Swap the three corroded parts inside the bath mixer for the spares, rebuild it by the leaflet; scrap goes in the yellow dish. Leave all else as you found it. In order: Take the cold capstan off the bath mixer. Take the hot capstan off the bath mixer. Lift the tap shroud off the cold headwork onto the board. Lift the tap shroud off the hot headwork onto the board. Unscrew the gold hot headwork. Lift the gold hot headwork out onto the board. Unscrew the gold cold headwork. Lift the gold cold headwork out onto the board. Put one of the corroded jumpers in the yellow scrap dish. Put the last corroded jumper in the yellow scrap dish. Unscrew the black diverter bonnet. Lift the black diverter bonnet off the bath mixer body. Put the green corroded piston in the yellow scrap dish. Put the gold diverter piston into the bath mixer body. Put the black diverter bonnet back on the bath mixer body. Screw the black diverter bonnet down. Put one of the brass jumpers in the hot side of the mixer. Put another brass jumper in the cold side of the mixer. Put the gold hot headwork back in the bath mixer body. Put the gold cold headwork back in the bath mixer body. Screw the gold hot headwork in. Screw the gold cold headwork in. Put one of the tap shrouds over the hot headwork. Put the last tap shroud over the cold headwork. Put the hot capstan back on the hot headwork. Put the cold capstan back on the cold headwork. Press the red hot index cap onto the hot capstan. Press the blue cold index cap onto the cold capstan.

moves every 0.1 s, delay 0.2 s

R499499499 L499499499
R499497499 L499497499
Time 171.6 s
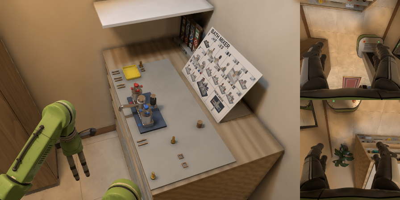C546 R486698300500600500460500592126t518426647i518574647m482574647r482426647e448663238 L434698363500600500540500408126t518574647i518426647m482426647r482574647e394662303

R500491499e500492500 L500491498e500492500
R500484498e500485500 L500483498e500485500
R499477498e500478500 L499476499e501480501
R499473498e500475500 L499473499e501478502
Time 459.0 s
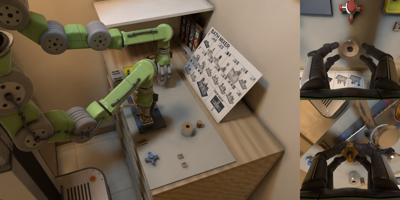C546 R497703422500600500550500586014t519485645i518515644m482516645r482485644e441658372 L517706494500600500467500594055t519536646i518465647m482465646r482535647e446630466

Rt499529483i501461475m501458472r501540474
Rt499524488i501468482m501465479r501533481
Rt499527485i501464478m501461475r501536477
R499498499500501500500t499526486i501466479m501462476r501535478
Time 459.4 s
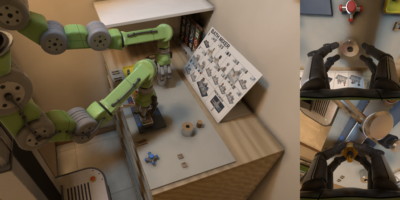C546 R497703423500600500559500581015t519484645i518515644m482516645r482485645e441659372 L517706494500600500467500594055t519536646i518465647m482465646r482535647e446630466

R499498499500509500500t499525486i501466480m501463477r501535479
R499498499500518500500t499525487i501467481m501464478r501534480
R499498499500523500500t499522489i501471484m501467481r501530483
R499498499500522500500i501470484m501467481r501530483
R499498499500514500500i501470484m501467481r501530483
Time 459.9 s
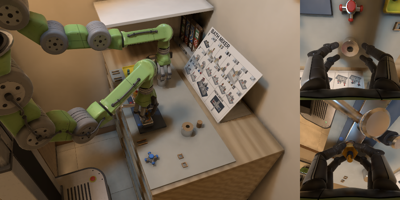C546 R497703423500600500572500570015t519484645i518515644m482516645r482485645e441659372 L517706494500600500467500594055t519536646i518465647m482465646r482535647e446630466

Rt499524488i501468482m501465479r501533481
Rt499527485i501464478m501461475r501537477
Rt499530482i501460474m501457470r501540473
R499498499500501500500t499532481i501459472m501455468r501542471
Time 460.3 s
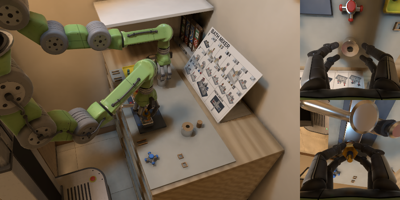C546 R497703423500600500582500557015t519484645i518515644m482516645r482485645e442660372 L517706494500600500467500594055t519536646i518465647m482465646r482535647e446630466

Ri501459472m501455468r501542471
R499498499500506500500i501459472m501456468r501542471
R499498499500515500500
R499498499500521500500
R499498499500523500500
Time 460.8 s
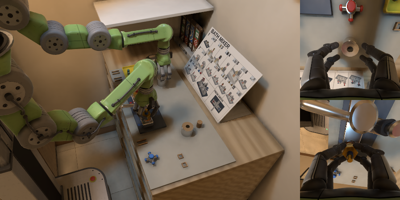C546 R497703423500600500588500548014t519484645i518515644m482516645r482485644e442660372 L517706494500600500467500594055t519536646i518465647m482465646r482535647e446630466

R499498499500519500500
hold
R499498498500504500500i501459472m501455468r501542471
hold
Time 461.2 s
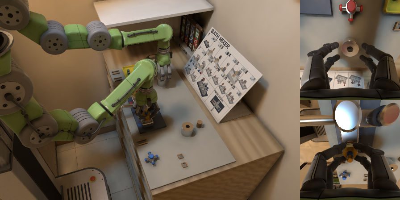C546 R497703423500600500596500526014t519484645i518514644m482517645r482485644e442660373 L517706494500600500467500594055t519536646i518465647m482465646r482535647e446630466

Ri501460472m501455468r501542471
R499498498500505500500i501460472m501455468r501542471
R499498498500510500500i501460472m501455468r501542471
R499498498500514500500i501460472m501455468r501542471
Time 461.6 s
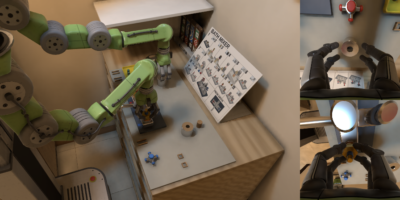C546 R497703423500600500597500525014t519484645i518514644m482517645r482485644e442660372 L517706495500600500467500594055t519536646i518465647m482465646r482535647e446630466

R499498498500516499500i501460472m501455467r501542471
R499498498500514499500i501460472m501455467r501541471
Ri501460472m501455467r501541471
Rt498526483i500460471m500456469r500543469
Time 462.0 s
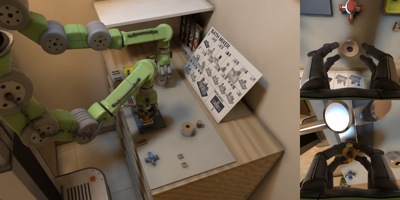C546 R497703423500600500600500509013t520485645i518514644m482517645r482485644e442661373 L517706495500600500467500594055t519536646i518465647m482465646r482535647e446630466

Rt497518488i500462473m500457471r500543471
Rt497516489i500463474m500459472r500541472
Rt498513491i500467478m500462476r500538476 L498502498
R498497498t499501499i500483491m500478490r500522490 L498509498
Rt497485505i500504501m500501500r500500499 L498512499t500495500i500506500m500505500r500494500
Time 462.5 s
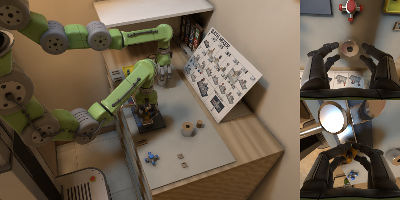C546 R498703423500600499600500506000t521496641i518512644m482516645r482484645e442661373 L518706495500600500467500594055t519536646i518465647m482465646r482535647e446630466

Rt497479506i500513503m500509502r500491502 L498511499t500489500i500511500m500511500r500489500
Rt496478506i500515503m500510502r500490502 L498506498t500497500i500505499m500504500r500495499
Rt497482503i500512502m500509501r500492501 L497502498t500492498i500513497m500512498r500488497
R498497498t499492501i500504500m500503500r500497500 Lt500497500i500501500m500503500r500497500
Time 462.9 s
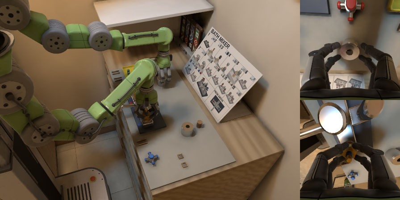C546 R498702423500600499600500505021t520481645i518519646m482521646r482479646e442661373 L517711495499600499467500594041t519528647i518471647m482471646r482528647e447631467

R499493499t500501500 Lt500497500i500504500m500504500r500496500
R500485500t501505500i500499500m500499500r500501500 L500499499t500493498i500512497m500511497r500487497
R500477500r500501500 Lt500486496i500522493m500521493r500478493
R499469499 Lt500491497i500516495m500514496r500485495
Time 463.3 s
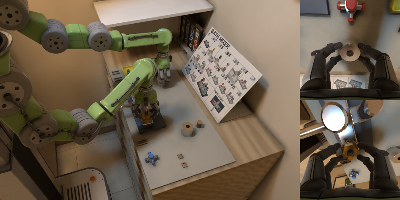C546 R497700422500600500600500504038t518471647i518526646m482526646r482474646e442660373 L517711494500600500467500594037t519527646i518474646m482474646r482526646e447631467

R499463499r500501500
R501462499500498501500
R504464498500494501500
R513471495500484500500
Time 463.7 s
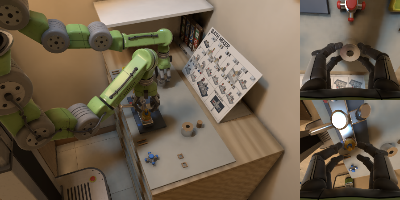C546 R497686422501600500600499504035t519475647i518525647m482526647r482475646e444650374 L517712494500600500467500594034t519525646i518475646m482476646r482525646e447631467

R524481493500472500500
R534492490500460500500
R541500488500451500500
R546506487500445499500
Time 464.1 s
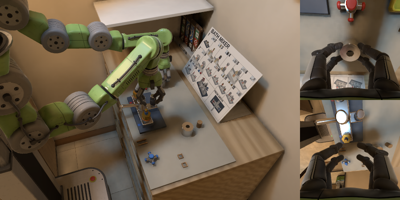C546 R505676421500600500594500534034t519475647i518525647m482525647r482475646e450640375 L517712495500600500467500594034t519525646i518475646m482476646r482525646e447631467

R547508487501443499500
R546508486501444499500
R546509486501445499500
R541512488501450499500
